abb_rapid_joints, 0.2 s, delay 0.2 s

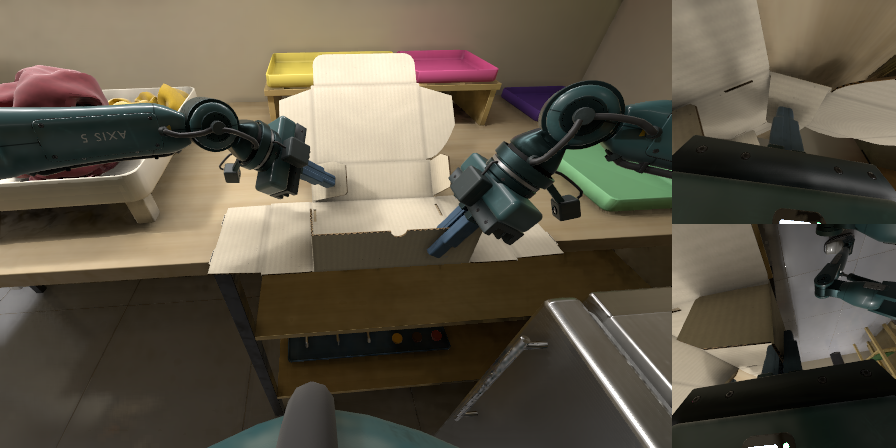R joints 101 65 -95 118 -65 68 -40, 391 -167 42, 0 50 -87, -100 -1 0, 3. L joints 100 32 -104 93 -69 32 -62, 549 -21 53, 29 -72 -63, 82 -16 55, 0. Torso joints 258. Base. Head -4 42. Camera 113 -6 343, 74 -5 -67, -7 -100 0
T_ROB_R: MoveAbsJ [101.2,64.6,-95.3,118.4,-64.9,68.4,-39.9], vmax, fine, tool0;
T_ROB_R: g_MoveTo 2.7;
T_ROB_L: MoveAbsJ [100.1,31.6,-103.5,92.6,-68.8,31.7,-62.1], vmax, fine, tool0;
T_ROB_L: g_MoveTo 0.0;
Set_torso [258.0];
Set_base [0.0,0.0,0.0];
Set_head [-4.0,41.9];

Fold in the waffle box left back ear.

T_ROB_R: MoveAbsJ [101.1,64.5,-95.3,118.2,-64.8,68.5,-40.1], vmax, fine, tool0;
T_ROB_R: g_MoveTo 0.1;
T_ROB_L: MoveAbsJ [95.3,29.1,-99.5,86.5,-64.5,35.9,-72.7], vmax, fine, tool0;
Set_base [0.1,0.0,0.0];
